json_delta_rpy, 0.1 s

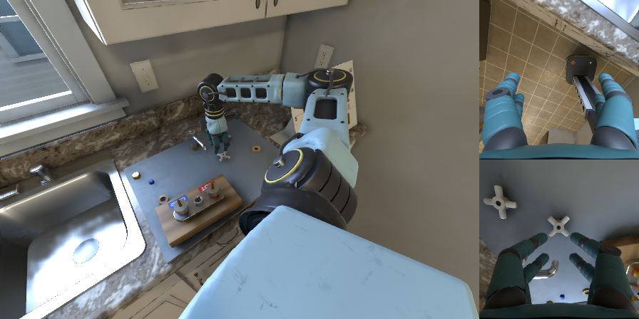R 393 -492 91, 0 1 -100, -78 63 1, 32, tips 19 -24 131, 19 24 131, -19 25 131, -19 -25 131. L 350 320 330, 0 0 -100, 0 -100 0, 112, tips 19 66 131, 19 -66 131, -19 -66 131, -19 66 131. Base. Head -63 47. Camera 88 -72 564, 31 -61 -73, -89 -45 0

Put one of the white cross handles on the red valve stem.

{"right": {"position": {"x": -0.1, "y": 1.3, "z": -9.5}}}
